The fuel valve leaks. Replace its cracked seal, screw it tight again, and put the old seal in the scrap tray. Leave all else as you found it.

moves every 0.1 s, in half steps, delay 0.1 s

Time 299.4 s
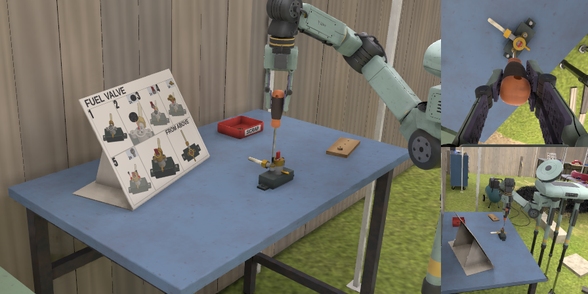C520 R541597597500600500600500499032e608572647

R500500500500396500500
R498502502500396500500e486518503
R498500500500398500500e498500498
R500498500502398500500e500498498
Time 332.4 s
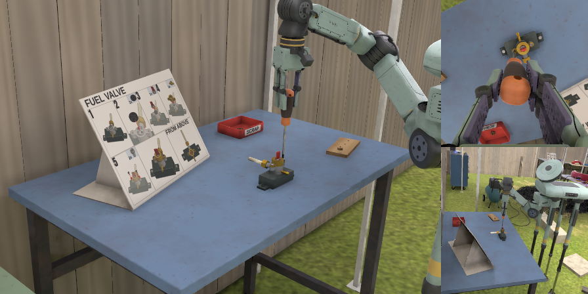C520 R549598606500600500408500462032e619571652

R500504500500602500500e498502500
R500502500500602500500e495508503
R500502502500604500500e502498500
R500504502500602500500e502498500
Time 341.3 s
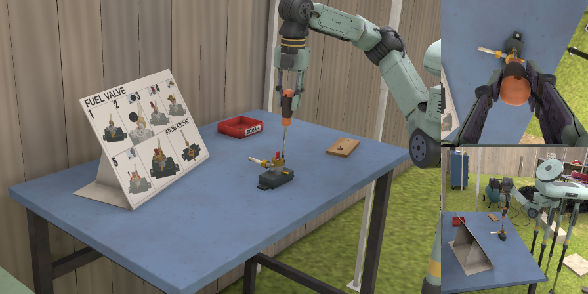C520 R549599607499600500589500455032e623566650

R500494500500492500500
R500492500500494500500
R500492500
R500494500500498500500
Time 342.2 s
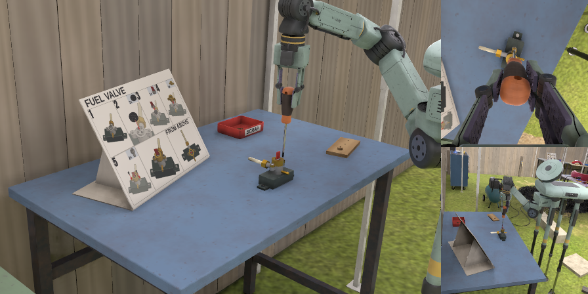C520 R549597607500600500591500458032e623566650

R500500500500414500500e465544520
R498500500500402500500
R498500500502400500500
R500500500502400500500
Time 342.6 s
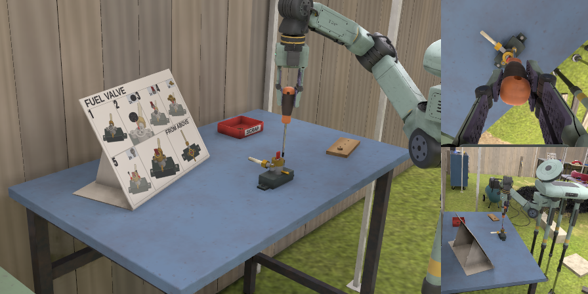C520 R549597607500600499600500509032e617573653

R500500500500398500500e485522505
R498500500500398500500e498504500
R500500500500400500500e500500500
R500500500500400500500e500500500
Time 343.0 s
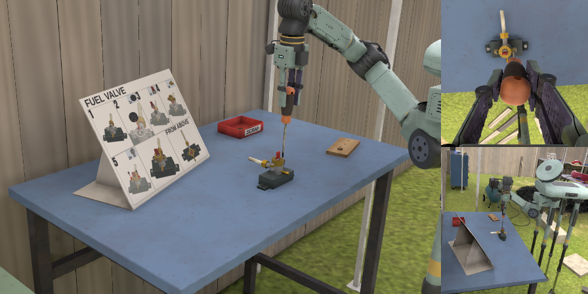C520 R549597607500600500564500576032e613578654

R498500500500400500500e500500500
R498500500500398500500e500500500
R500500498500396500500e500500500
R500500498500398500500e500500500
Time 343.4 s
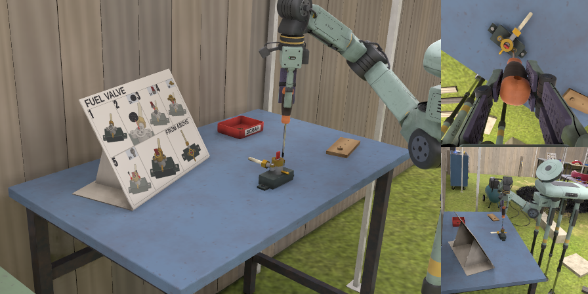C520 R549597607500600500493500600032e613578654

R500500500500396500500e500500500
R500498500500400500500e500500500
R500498498500400500500e500500500
R500500498500396500500e500500500
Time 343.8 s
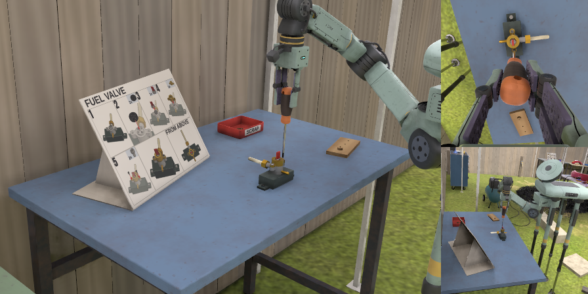C520 R549597607500600500426500567032e613578654

R500500500500398500500e500500500
R502500500500398500500e502500502
R502500500500398500500e500500500
R500500500500398500500e500500500
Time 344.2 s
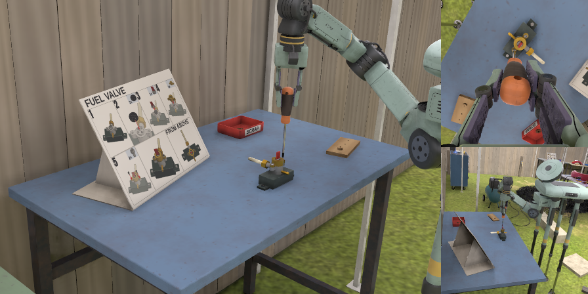C520 R549597606500600500400500494032e613578654

R500500500500398500500e500500500
R502500500500398500500e502498500
R502500500500402500500e502500500
R500500500500430500500e500500500
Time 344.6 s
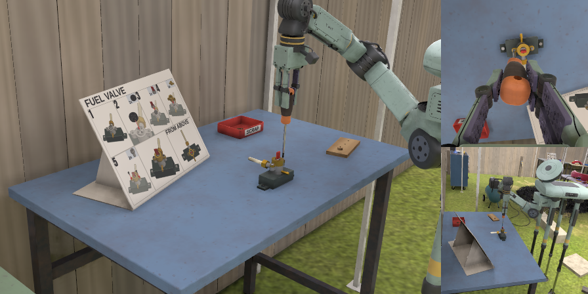C520 R549597606500600500432500427032e613579654

R500502500500464500500
R500504500500484500500
R500506500
hold
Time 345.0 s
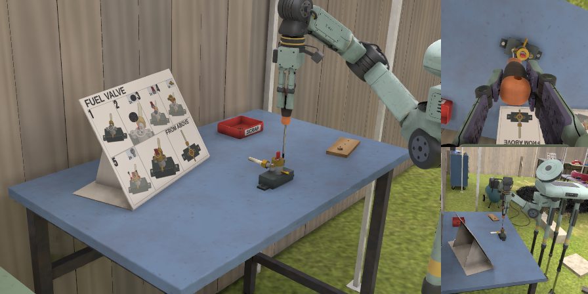C520 R549598606500600500462500408032e612579655

R500504500500502500500
R500504500500512500500
R500504500500526500500
R500502500500558500500e523470493
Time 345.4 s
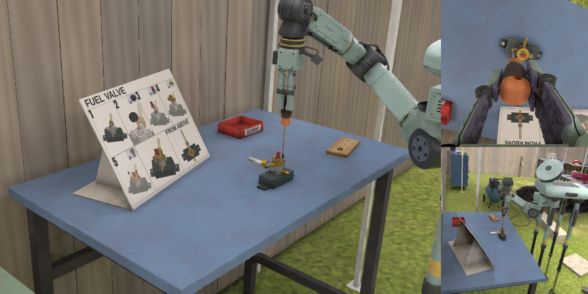C520 R549599606500600500459500409032e613580655

R500502500500586500500
R500502500500596500500
R498504500500600498500e518474490
R498504500500602498500e511486494
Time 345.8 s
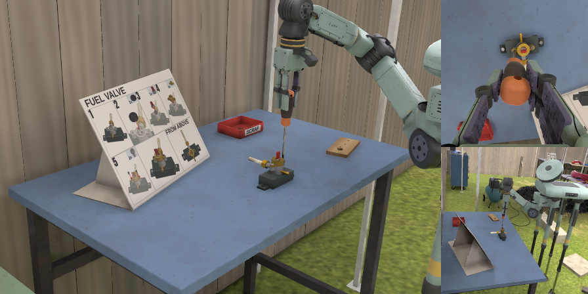C520 R549599606499600500416500445032e619572653

R500504500500602500500e503494497
R500502500500600500500e498504502
R498502500500600500500e493510506
R498502502500600500500e500500500
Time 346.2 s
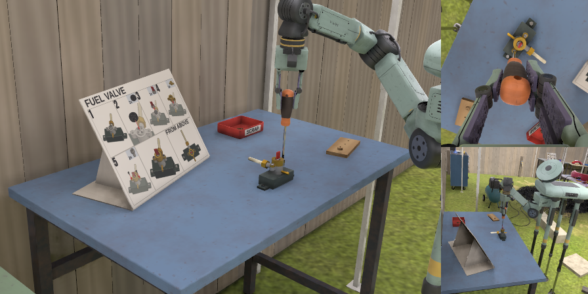C520 R549599606500600500402500519032e620570652

R500502502500602500500e504498501
R500502502500602500500e500504502
R500502500500598500500e498504502
R500502500500598500500e500502500
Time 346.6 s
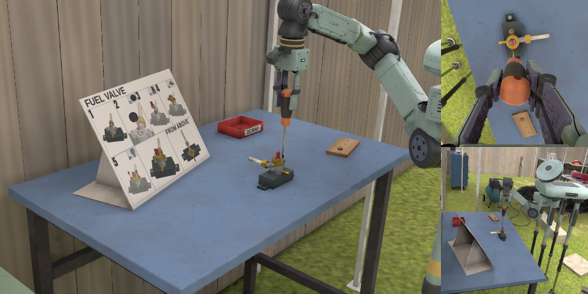C520 R549599607500600500443500582032e620570652

R500502500500598500500e502500500
R500502500500598500500e502498500
R500502500500600500500e500500502
R502502500500600500500e502500502
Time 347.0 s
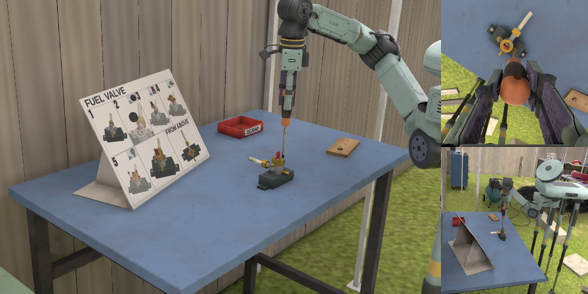C520 R549599607500600500515500599032e620570652

R500502500500598500500e502500500
R500502500500600500500e500502500
R500504500500602500500e497508505
R500502500498600500500e497508505
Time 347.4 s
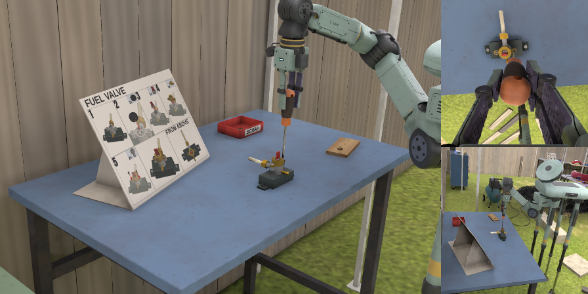C520 R549599607500600500579500561032e621570652

R500502500498600500500e504498499
R500502500500600500500e502498500
R500502500500596500500e507490496
R500502500500574500500
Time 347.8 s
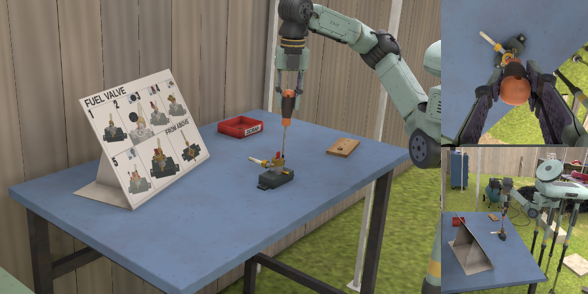C520 R549599607500600500599500490032e621570652

R500502500500546500500
R500500500
R500498500500496500500
R500496500500490500500
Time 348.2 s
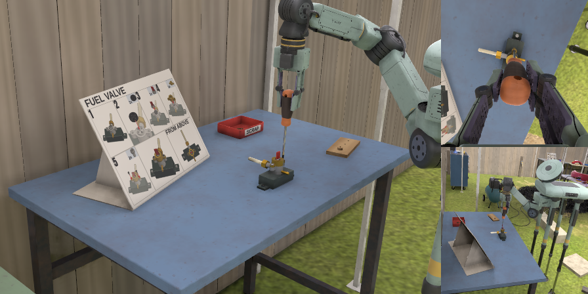C520 R549599607500600500589500454032e623566650

R500492500
R500492500500496500500
R500494500500498500500
R500496500
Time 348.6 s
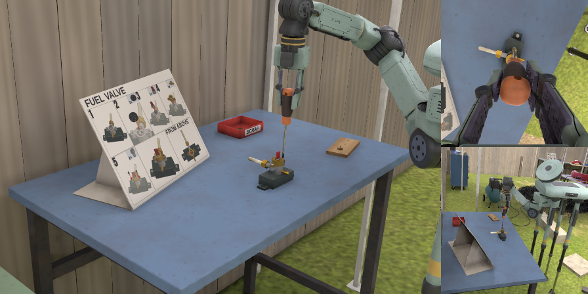C520 R549598607500600500591500458032e623567650

hold
hold
hold
R500500500500456500500
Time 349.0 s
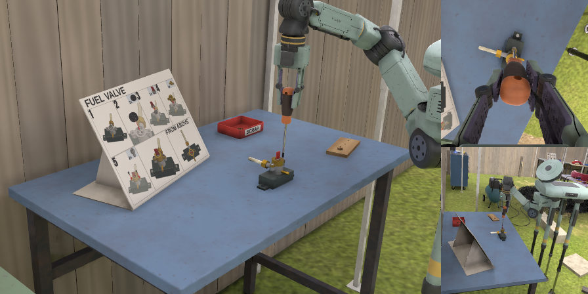C520 R549597607500600500591500458032e623566650

R500500500500414500500e465544520
R498500500500398500500
R498500500500396500500
R500500500500398500500
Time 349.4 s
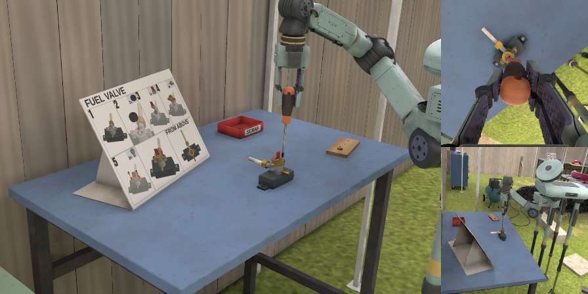C520 R549597607500600500598500518032e617574653

R500500500502400500500e484520503
R498500500502400500500e498500498
R500500500500398500500e502498500
R500500500500400500500e500500500
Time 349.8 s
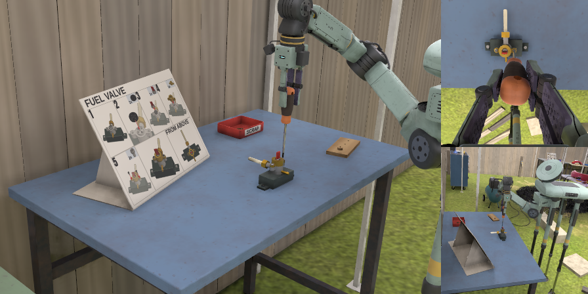C520 R549597607500600500557500582032e613579654

R498500500500400500500e500500500
R498500498500398500500e500500500
R500500498500398500500e500500500
R500500500500396500500e500500500
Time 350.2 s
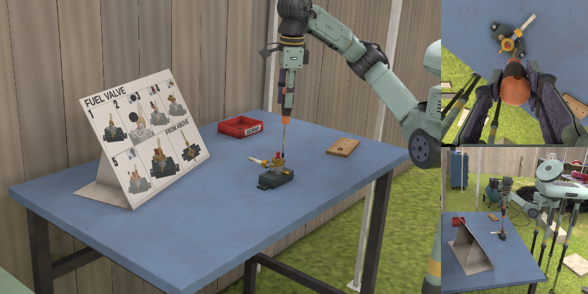C520 R549597607500600500483500599032e613579654

R500500500500400500500e500500500
R500500500500396500500e500500500
R500500498500398500500e500500500
R500500498500398500500e500500500
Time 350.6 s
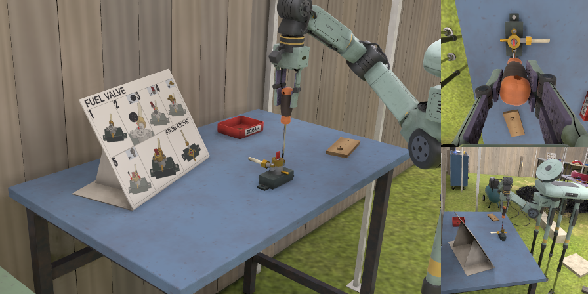C520 R549597607500600500419500559032e613579654

R500500500500398500500e500500500
R502498500500398500500e502500500
R502498500500398500500e502498500
R500498500500400500500e500498500
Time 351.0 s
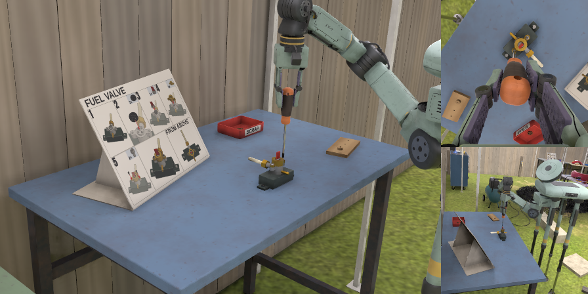C520 R549597606500600500401500485032e613579654

R500500500500398500500e500500500
R500502500500398500500e500500500
R500500500500404500500e500500500
R502500500500432500500e500500500
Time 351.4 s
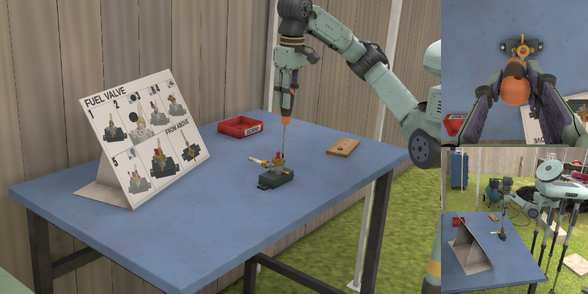C520 R549597606500600500439500421032e613579654

R502502500500460500500
R500504500
R500504500500496500500
R500504500
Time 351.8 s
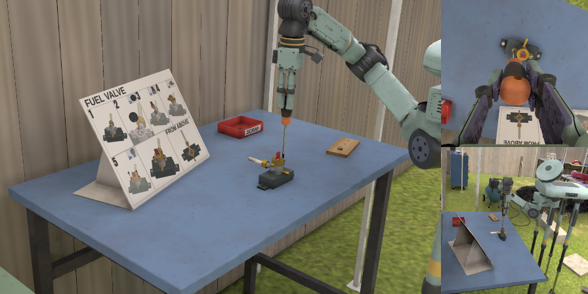C520 R549598606500600500462500408032e612580655

R500504500500502500500
R500504500500510500500
R500506500500518500500
R500506500500526500500
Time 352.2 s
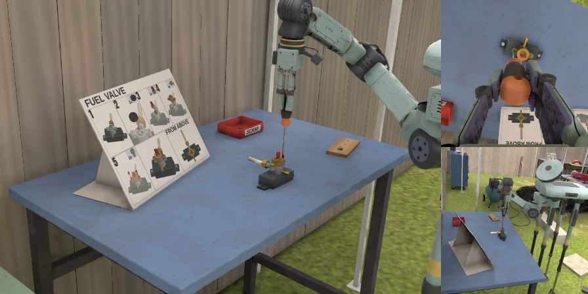C520 R549599606500600500458500409032e613580655

R500508500500534500500e516484499
R498508500500544500500e520478496
R498508500500556500500e521476493
R498508500500562498500e521476493
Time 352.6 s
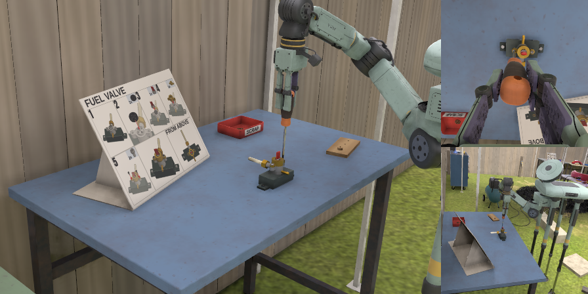C520 R549599606499600500434500425032e616576654

R498508500500562500500e523472491
R498508500500562500500e519476492
R498508502500564500500e504498501
R498508500500564500500e498504502
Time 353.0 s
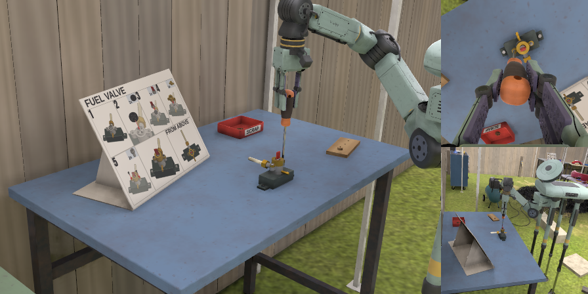C520 R549599606500600500407500464032e620570652

R498508500500562500500e495510505
R498508500500562500500e502502502
R498508502498564500500e502502502
R500508502498564500500e503504503
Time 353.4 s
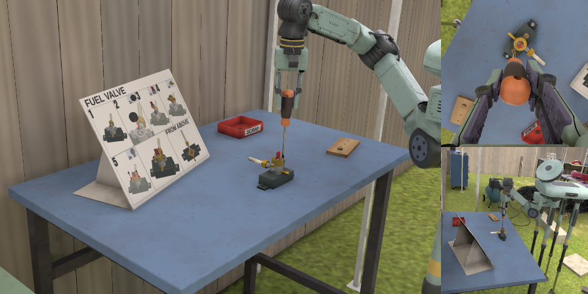C520 R549599606500600500400500510032e620570652

R500508500500562500500e504498501
R500508500500562500500e498504502
R498508500500558500500e500504502
R498508500498536498500
